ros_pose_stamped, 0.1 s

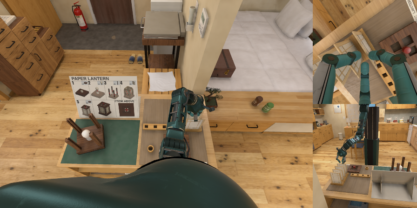R 582 -9 183, 2 -23 -97, -75 64 -17, 18, tips 0 -17 151, 15 9 151, -15 9 151. Base. Camera 95 27 946, 52 22 -83, 39 -92 0
pose: {position: {x: 0.5816, y: -0.0094, z: 0.1831}, orientation: {x: 0.409, y: -0.905, z: 0.112, w: 0.038}}
gripper: {position: 0.0183}
thumb: {thumb_x: 0.0000, thumb_y: -0.0174, thumb_z: 0.1509}
index: {index_x: 0.0152, index_y: 0.0088, index_z: 0.1507}
middle: {middle_x: -0.0151, middle_y: 0.0087, middle_z: 0.1509}
base: {forward: 0.0000, left: 0.0000, turn_left: 0.000}

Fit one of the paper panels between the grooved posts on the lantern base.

pose: {position: {x: 0.5840, y: -0.0177, z: 0.1561}, orientation: {x: 0.424, y: -0.895, z: 0.134, w: 0.045}}
gripper: {position: 0.0244}
thumb: {thumb_x: 0.0000, thumb_y: -0.0206, thumb_z: 0.1526}
index: {index_x: 0.0176, index_y: 0.0106, index_z: 0.1522}
middle: {middle_x: -0.0177, middle_y: 0.0106, middle_z: 0.1524}
base: {forward: 0.0003, left: 0.0000, turn_left: 0.000}
